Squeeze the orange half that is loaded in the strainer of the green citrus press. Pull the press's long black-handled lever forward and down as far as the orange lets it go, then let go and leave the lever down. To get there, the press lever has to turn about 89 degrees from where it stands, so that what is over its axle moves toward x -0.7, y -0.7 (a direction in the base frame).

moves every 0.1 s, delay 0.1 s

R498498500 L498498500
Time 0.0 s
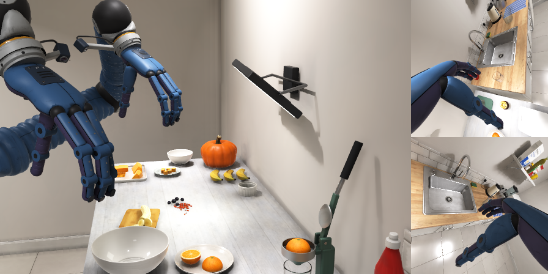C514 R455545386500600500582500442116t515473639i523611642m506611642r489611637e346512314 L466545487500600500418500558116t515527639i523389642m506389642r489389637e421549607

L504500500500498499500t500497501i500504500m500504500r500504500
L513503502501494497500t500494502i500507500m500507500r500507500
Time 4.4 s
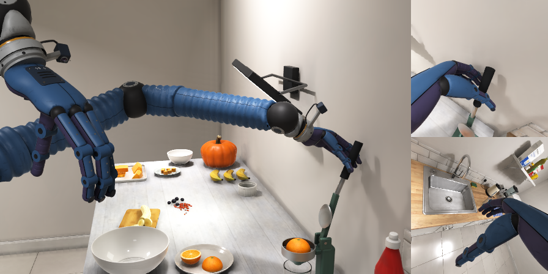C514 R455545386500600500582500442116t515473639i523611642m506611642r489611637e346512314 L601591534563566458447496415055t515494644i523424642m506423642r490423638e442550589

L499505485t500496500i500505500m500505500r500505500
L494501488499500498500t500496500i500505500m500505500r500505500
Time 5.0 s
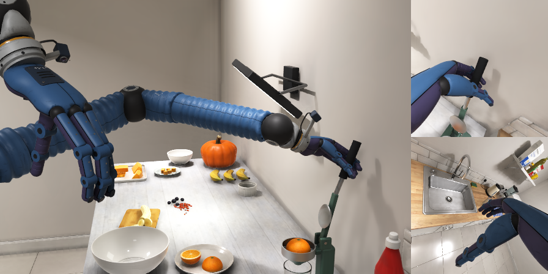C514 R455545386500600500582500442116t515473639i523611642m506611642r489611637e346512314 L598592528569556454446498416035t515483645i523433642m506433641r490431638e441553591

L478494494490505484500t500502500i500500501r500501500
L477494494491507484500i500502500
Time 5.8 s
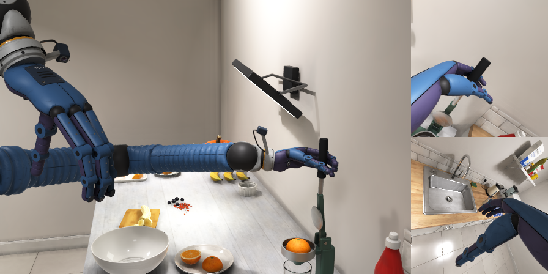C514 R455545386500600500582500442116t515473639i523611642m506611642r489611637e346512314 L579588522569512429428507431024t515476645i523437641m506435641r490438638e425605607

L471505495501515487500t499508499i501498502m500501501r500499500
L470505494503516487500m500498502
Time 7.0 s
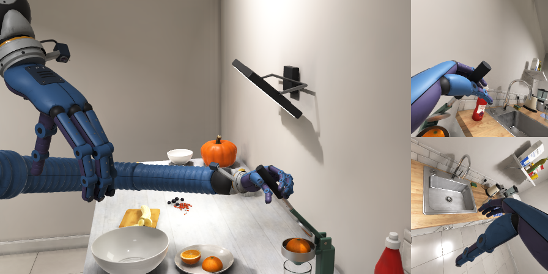C514 R455545386500600500582500442116t515473639i523611642m506611642r489611637e346512314 L542605515517518403418557496027t515481644i523438642m506438643r490437638e404621615

L479520498512513491500
L480520498512513491500t500498500
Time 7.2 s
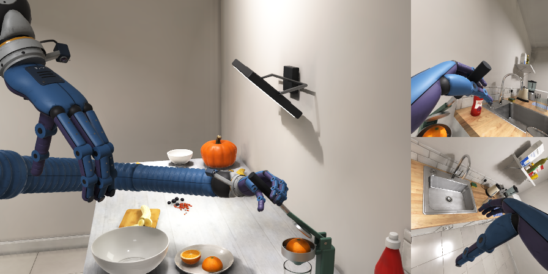C514 R455545386500600500582500442116t515473639i523611642m506611642r489611637e346512314 L538609514512523403421561505027t515480644i523438642m506438643r490437638e403620615

L481521498511514490500
L482522499510514490500t500498500
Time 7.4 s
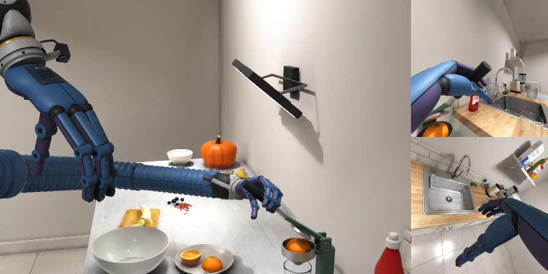C514 R455545386500600500582500442116t515473639i523611642m506611642r489611637e346512314 L534614514505530405427566517026t515480644i523438642m506438643r490437638e403619615

L483522499510514490500
L484522500509515491500
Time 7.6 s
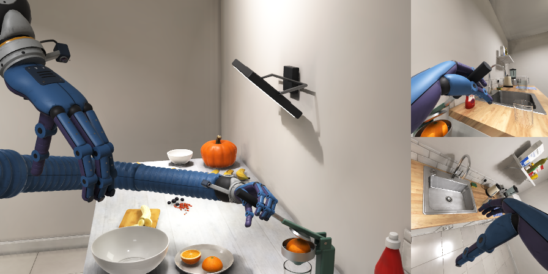C514 R455545386500600500582500442116t515473639i523611642m506611642r489611637e346512314 L529621514496538408436570531026t515479644i523438642m506438643r490437638e405618615

L485521500508515492500
L488519500507513494500t500498500
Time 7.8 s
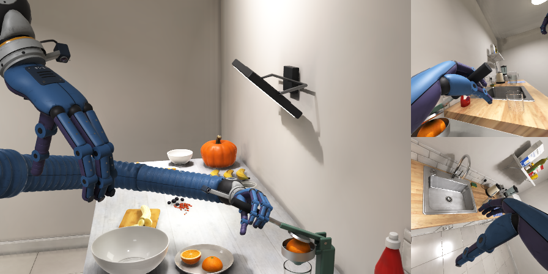C514 R455545386500600500582500442116t515473639i523611642m506611642r489611637e346512314 L526625514491542410442572539026t515479644i523438642m506438643r490437638e406618615

L490516500506512495500
L491514500505510495500
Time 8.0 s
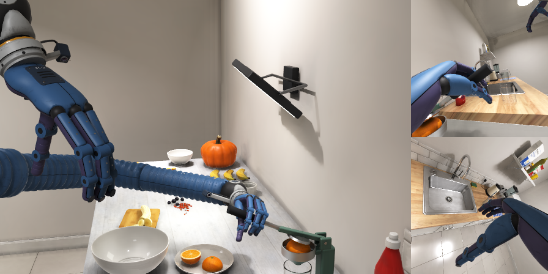C514 R455545386500600500582500442116t515473639i523611642m506611642r489611637e346512314 L524630515485547413449572547025t515478644i523438642m506438643r490437638e408616614

L492513500505509496500t500501500
L494512500505507496500
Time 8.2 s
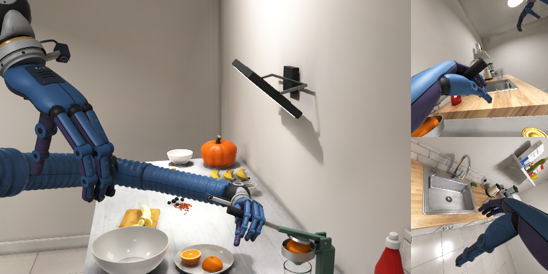C514 R455545386500600500582500442116t515473639i523611642m506611642r489611637e346512314 L522634515480551416457572554024t515477644i523438642m506438643r490437638e411614613

L495512500504504495500
L495512500502502495500
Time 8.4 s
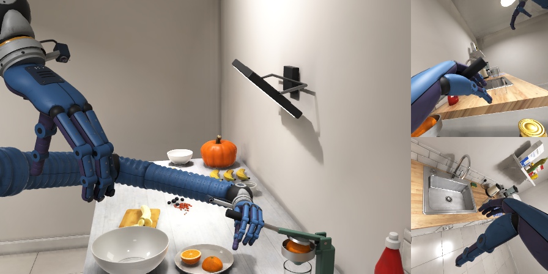C514 R455545386500600500582500442116t515473639i523611642m506611642r489611637e346512314 L521636515478554418460572558025t515478644i523437642m506438643r490437638e412613613

L495512499501501495500i499502500
L496512499501500495500
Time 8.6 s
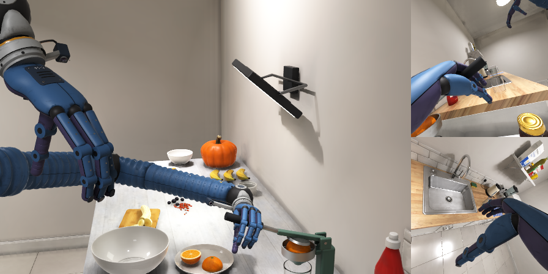C514 R455545386500600500582500442116t515473639i523611642m506611642r489611637e346512314 L521639515480556420465572559027t515478644i523435643m506438643r490437638e413613612

L496513499501500496500i499505499
L495514499500499496500
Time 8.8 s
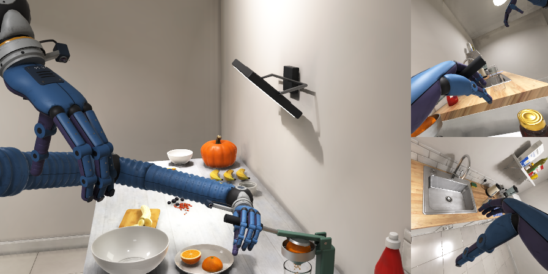C514 R455545386500600500582500442116t515473639i523611642m506611642r489611637e346512314 L521640515481557420466573560027t515478644i523434643m506438643r490437638e413613612

L495514499500499496500i500507499
L495513499i500508499
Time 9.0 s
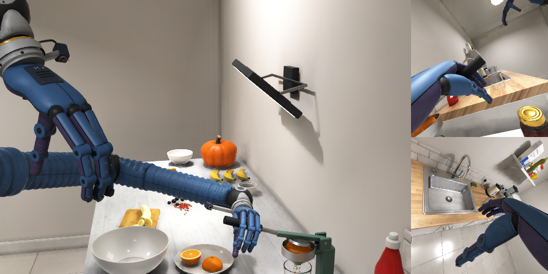C514 R455545386500600500582500442116t515473639i523611642m506611642r489611637e346512314 L521642515483558421468573561027t515478644i523434643m506438643r490437638e413614612

Li499510499
Li499511498
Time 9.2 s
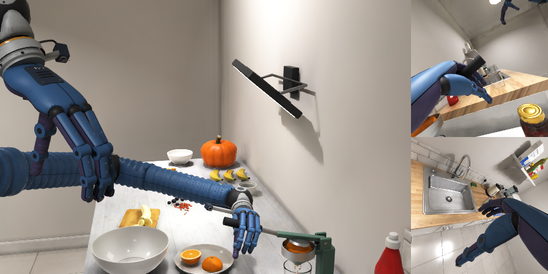C514 R455545386500600500582500442116t515473639i523611642m506611642r489611637e346512314 L521642515483559421469573561028t515478644i524434643m506438643r490437638e413614612

L495509499498499499500i498512498
hold
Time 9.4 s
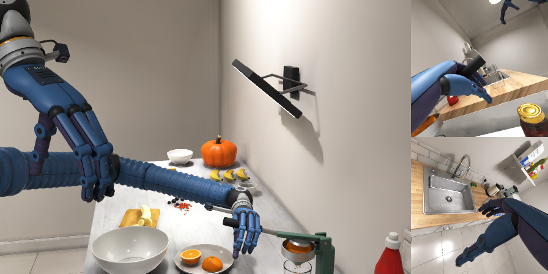C514 R455545386500600500582500442116t515473639i523611642m506611642r489611637e347512314 L521642515483560422469572562027t515479644i524435642m506438643r490437638e413613612

Lt500502500i499510498m500498499r500499500
L495504499497500502500t500506500i499505499m500495500r500495500
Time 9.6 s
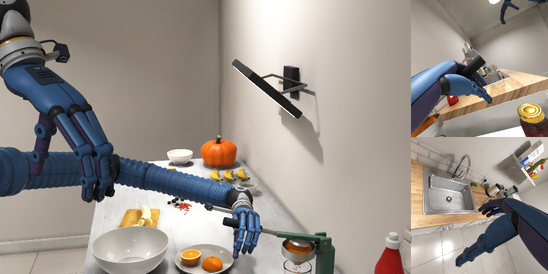C514 R455545386500600500582500442116t515473639i523611642m506611642r489611637e347512314 L521642515483560422470572562026t515479644i523436642m506438643r490437638e413613612

L495498499496501505500t500509500i499500499m500491500r500492500
L497494499495500506500t500511499i499495499m500490500r500490500
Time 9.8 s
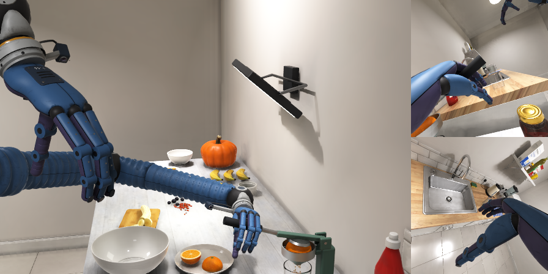C514 R455545386500600500582500442116t515473639i523611642m506611642r489611637e347512314 L521641515480559422468572562034t515484645i523436642m506433642r490433638e414612612

L498490500496499506500t500511499i499490500m500489500r500489500
L500486501496499505500t500511499i499487500m500489500r500489500
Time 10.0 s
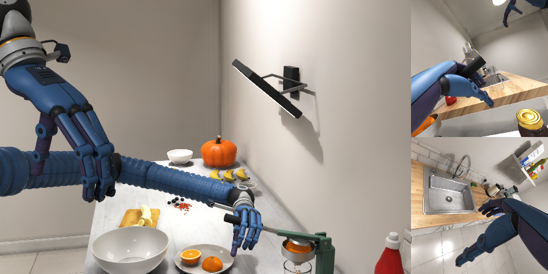C514 R455545387500600500582500442116t515473639i523611642m506611642r489611637e346512314 L521639515477556421464571561047t515490644i523429642m506427642r490426638e414612612

L502481502497499505500t500512499i499484500m500489500r500489500
L504477505497499506500t500511498i500482499m500489500r500489500
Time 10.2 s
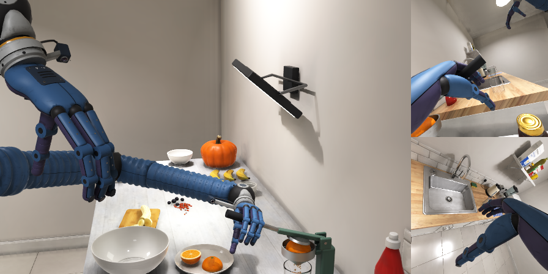C514 R455545387500600500582500442116t515473639i523611642m506611642r489611637e346512314 L521637515476554420462571559059t515496644i522423642m506421642r490421638e414611612

L505474508498500505500t500511498i501486500m500489500r500489500
L505473514499500503500t500510501i501491501m500489500r500489500
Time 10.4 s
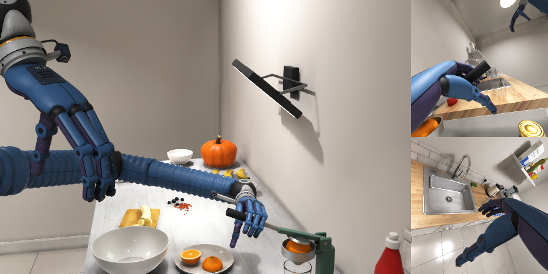C514 R455545386500600500582500442116t515473639i523611642m506611642r489611637e346512314 L523632517474552419459570558075t515503642i522411641m506414642r490413638e414610612

L504471519499500502500t500509500i501496501
L503469524t501504499
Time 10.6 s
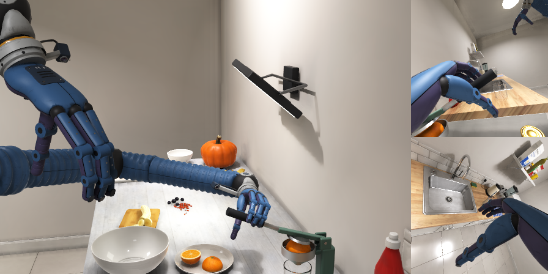C514 R455545386500600500582500442116t515473639i523611642m506611642r489611637e346512314 L524626520473551419458570558087t515508644i523405642m506407642r490406638e415609612

L503467528t500503498
L502464528
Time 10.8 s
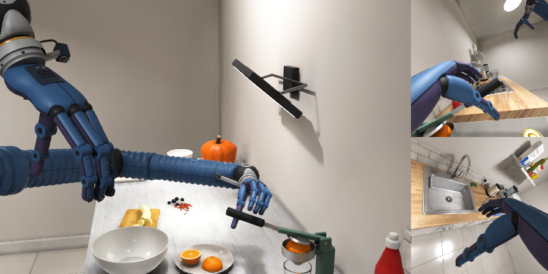C514 R455545386500600500582500442116t515473639i523611642m506611642r489611637e346512314 L525620526473551418457570558092t515512642i523405642m506405642r490405638e415609612

L501461526
L501458521t500501498
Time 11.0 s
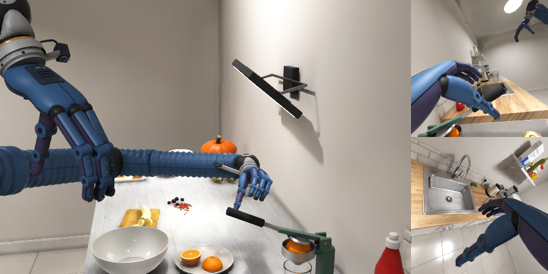C514 R455545386500600500582500442116t515473639i523611642m506611642r489611637e346512314 L526612532473551418457570557091t515511644i523405642m506405642r490404638e414608613

L501458516
L501465509
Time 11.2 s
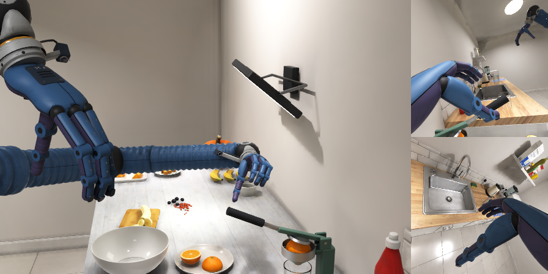C514 R455545386500600500582500442116t515473639i523611642m506611642r489611637e346512314 L527604536473551418457570557092t515512642i523405642m506405642r490404638e414607613

L501474504
L500485501
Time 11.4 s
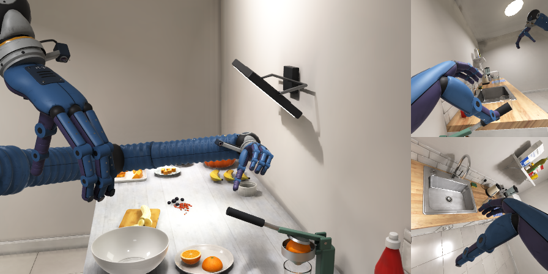C514 R455545386500600500582500442116t515473639i523611642m506611642r489611637e346512314 L527597538473551418457570558093t515513641i523405642m506405642r490404638e415606613

hold
L498498500
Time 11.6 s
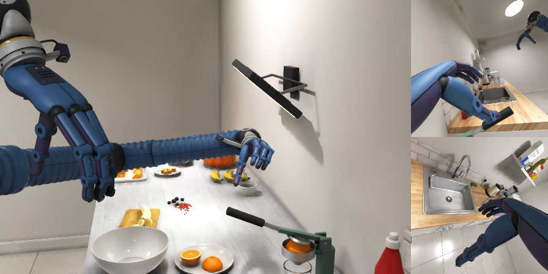C514 R455545386500600500582500442116t515473639i523611642m506611642r489611637e346512314 L528595538473551418457570558093t515513641i523405642m506405642r490404638e416605613

hold
hold
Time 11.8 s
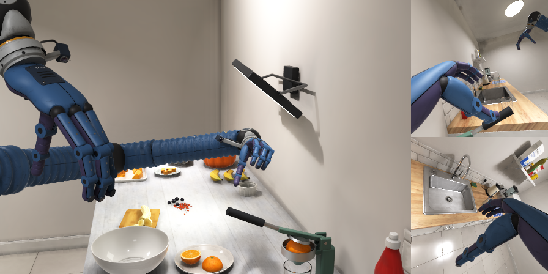C514 R455545386500600500582500442116t515473639i523611642m506611642r489611637e346512314 L528595538472551418457570558093t515513641i523405642m506405642r490404638e416605613

hold
L497497499
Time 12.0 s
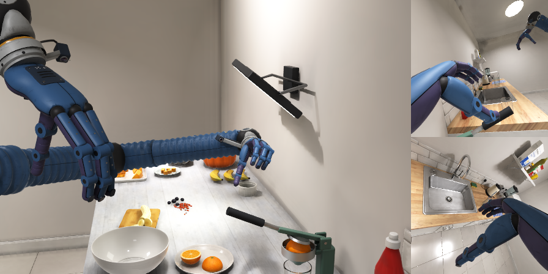C514 R455545386500600500582500442116t515473639i523611642m506611642r489611637e346512314 L528595538472551418457570558093t515513641i523405642m506405642r490404638e416605613

L496496499
hold
